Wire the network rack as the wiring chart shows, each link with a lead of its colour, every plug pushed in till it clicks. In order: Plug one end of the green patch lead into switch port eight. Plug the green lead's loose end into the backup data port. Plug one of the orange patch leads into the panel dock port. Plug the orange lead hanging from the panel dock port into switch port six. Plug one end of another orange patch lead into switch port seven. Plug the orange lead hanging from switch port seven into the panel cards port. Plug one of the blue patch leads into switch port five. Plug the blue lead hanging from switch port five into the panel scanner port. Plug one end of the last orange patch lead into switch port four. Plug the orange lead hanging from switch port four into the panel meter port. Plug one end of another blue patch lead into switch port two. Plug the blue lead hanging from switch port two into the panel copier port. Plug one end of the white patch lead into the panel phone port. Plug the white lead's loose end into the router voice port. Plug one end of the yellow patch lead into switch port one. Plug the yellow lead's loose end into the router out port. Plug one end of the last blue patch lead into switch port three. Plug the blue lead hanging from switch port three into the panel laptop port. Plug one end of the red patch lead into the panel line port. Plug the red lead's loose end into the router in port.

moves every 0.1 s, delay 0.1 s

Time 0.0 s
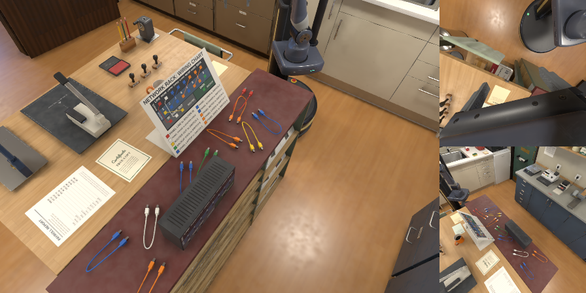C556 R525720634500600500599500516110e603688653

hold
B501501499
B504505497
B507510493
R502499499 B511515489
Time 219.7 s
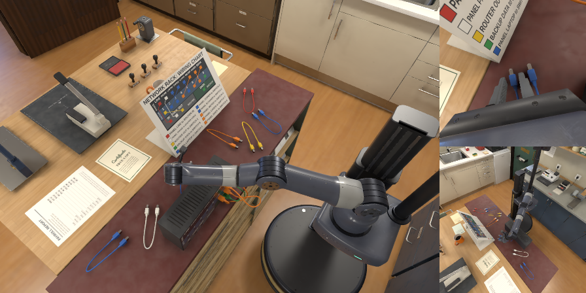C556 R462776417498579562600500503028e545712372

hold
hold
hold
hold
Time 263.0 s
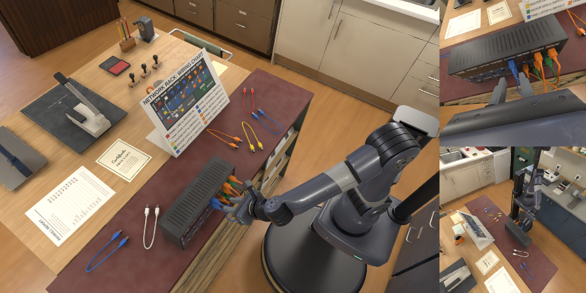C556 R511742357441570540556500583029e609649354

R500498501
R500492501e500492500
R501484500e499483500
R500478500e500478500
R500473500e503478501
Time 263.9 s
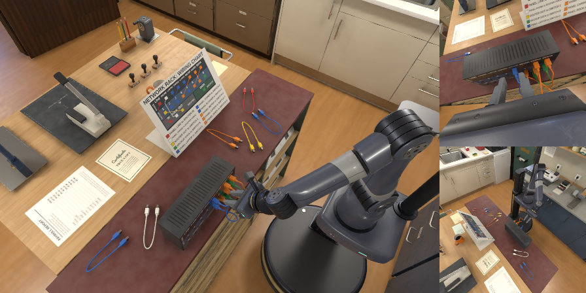C556 R511728358441570540556500583029e610636355

R500481500e499480500
R500486501e496482499
hold
hold
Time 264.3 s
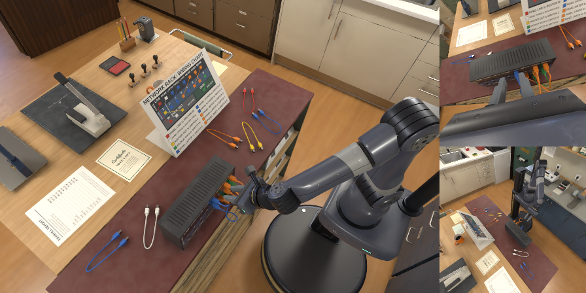C556 R511720358441570540556500583029e609627354

R501500500
hold
hold
B501499500
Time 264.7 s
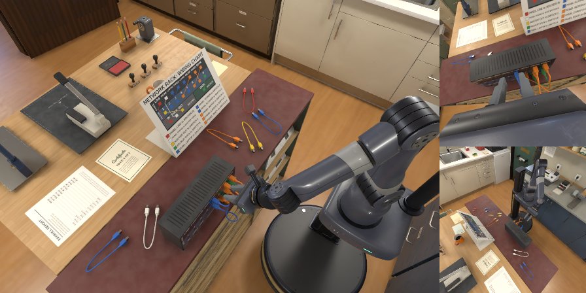C556 R511720358441570540556500583029e609627354

B505490500
B512476500
B518464500
B520460499
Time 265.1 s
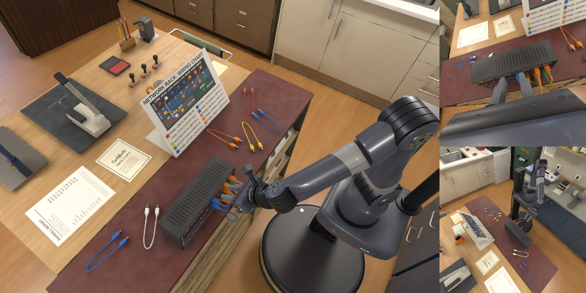C556 R507719358441570540556500583029e604627355

B517465499
B511478500
hold
hold
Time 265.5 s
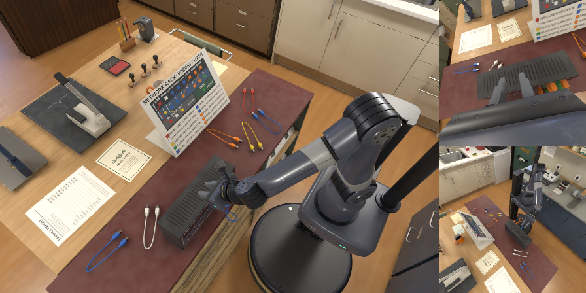C556 R489720361441570540556500583029e588627358

hold
hold
hold
hold
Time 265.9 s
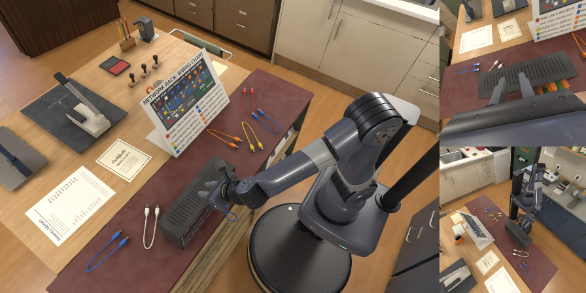C556 R490720361441570540556500583029e588627357

hold
R502499501501499500504
R503499503502497500500
R504499506503494500500
R505500510504492500497
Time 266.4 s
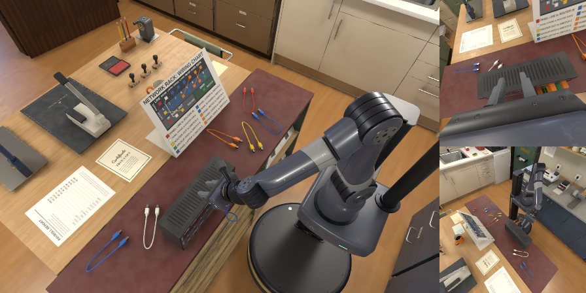C556 R490720361440570540554499584033e589627358

R506499512505489500500
R507498513506487500500
R507497514507487500500
R507498515508487499500
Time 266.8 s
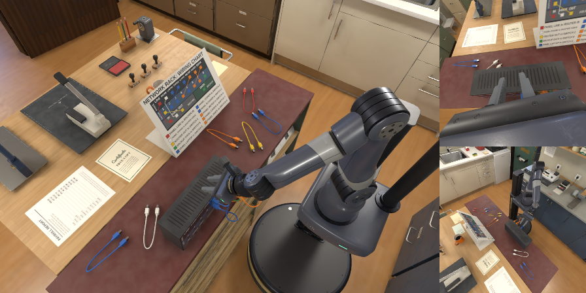C556 R493719366434567535540492591030e594625361

R508498516508487499500
R509497516507487499500
R508497513506489500500
R507497510505491500500
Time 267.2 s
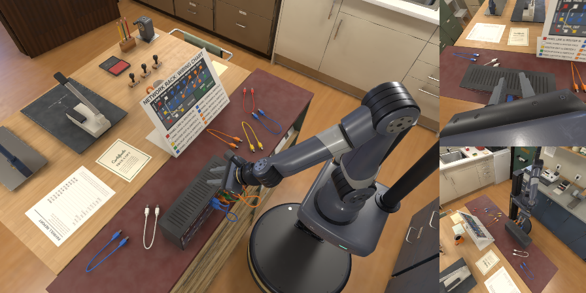C556 R496719373429564529522481596030e600624363

R505498507504493499500
R503498505503496500500
hold
hold
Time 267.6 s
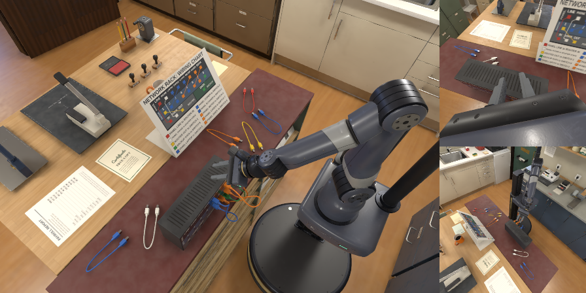C556 R498718376426563525512475596030e604624365

hold
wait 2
R499499502501499500500
R498498507503496500500
R498497513505492500500
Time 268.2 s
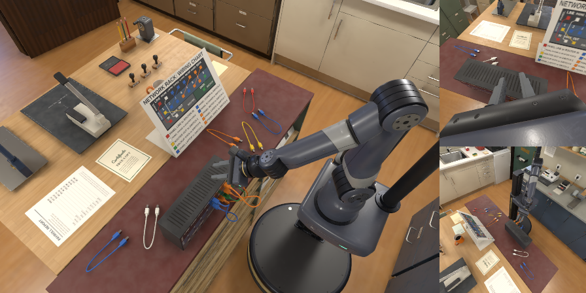C556 R498718376426562525511475596030e604624365

R499496520508489499500
R501495525511486499500
R504496528512483498500
R510499529513482497500
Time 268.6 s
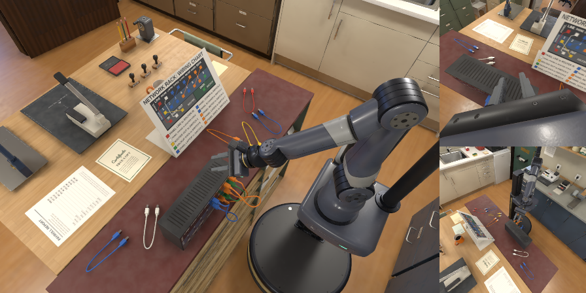C556 R498716384423560520496464593030e605624366

R515501528513482495500
R519504525513483494500
R522506522511484494500
R522507518509486494500
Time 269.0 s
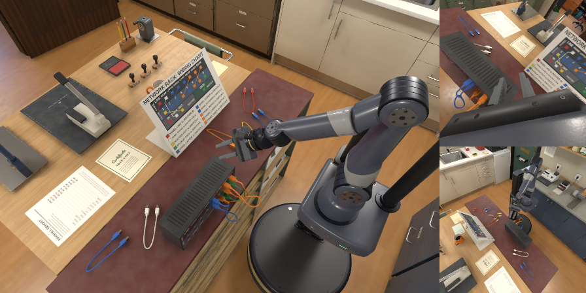C556 R504716396423563511469448580030e607623367

R518506512506490495500
R512505507504494497500
hold
R501501501
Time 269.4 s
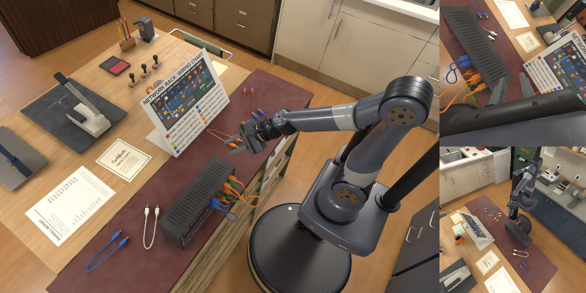C556 R511719402426567505453443568030e609623367

R500500500500500499500
hold
hold
R500500501500499500500
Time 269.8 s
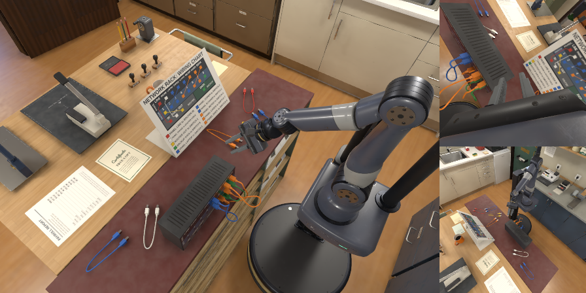C556 R512719402427568505452443567030e609623367

R501500503501498499500
R503501507503495498500
R505503511504492497500
R506503515505489496500
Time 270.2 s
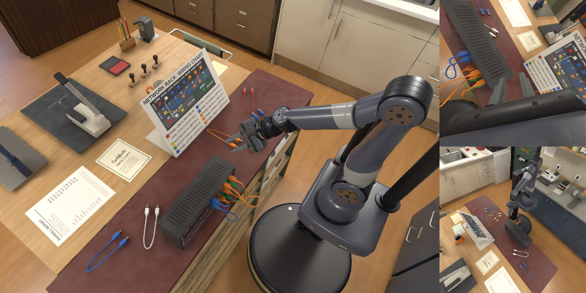C556 R512719404427569503449443564030e608623367

R507503517506487494500
R509504518507486494500
R510505518506485494500
R510505517506485493500
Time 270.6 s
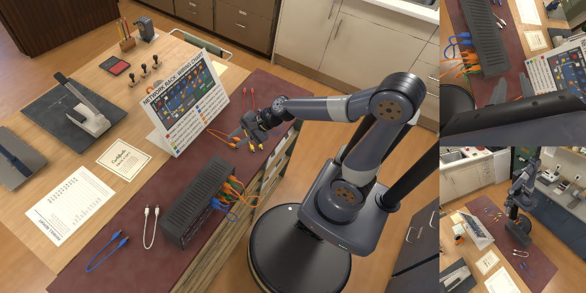C556 R516721411433574496434442548030e605624371

R509504517505485493500
R508505516504485494500
R507508514504485494500
R504510511503485493500
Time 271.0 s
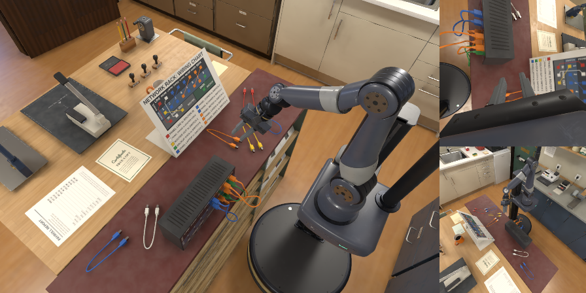C556 R520723418442580488420446527030e600625377

R502511509502485493500
R500512508502484493500
R500513508501484493500
R499513507501484493500
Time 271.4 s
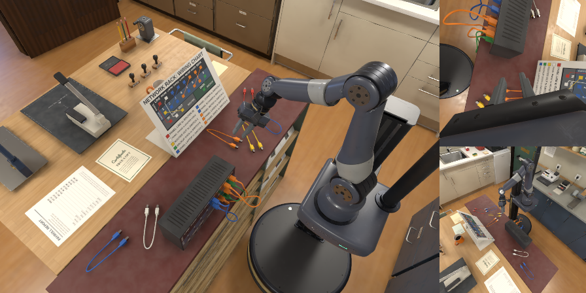C556 R521728423454586479411454505030e594627385

R500512506501484493500
R500513505501483493500
R500514506500484493500
R499514507500484493500
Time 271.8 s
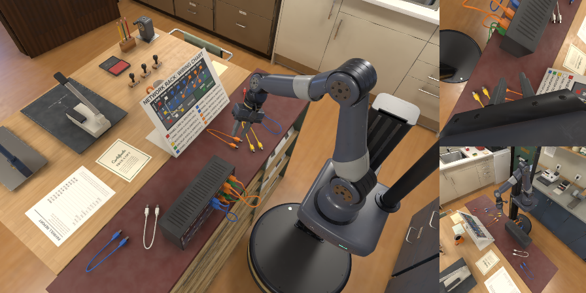C556 R521733426470591470408464482030e586632393

R499513508500484493500
R500513508500484493500
R501513508500484492500
R501513508500484492500
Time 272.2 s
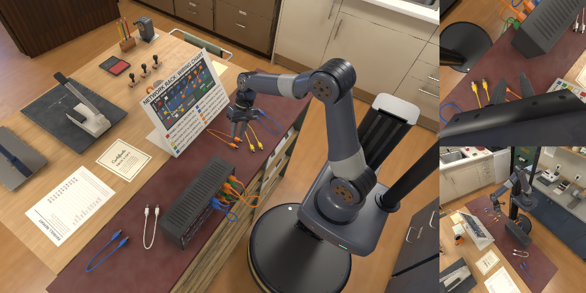C556 R521739430488593465412473461030e577638400

R501513508500484492500
R501512508499485493500
R501511508499485492500
R501512508499485492500
